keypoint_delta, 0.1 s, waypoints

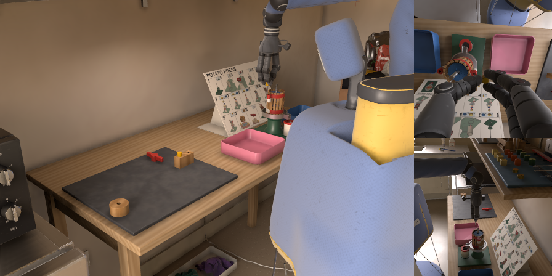R 253 382 1597, -1 100 -4, -67 -3 -74, 1, tips 0 -13 177, 15 10 178, -15 11 178. Base. Camera 645, 0 37 93, 100 0 0

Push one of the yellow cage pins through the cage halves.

R504500515497500499503500505t500504499i500497499m500497499 B500500500
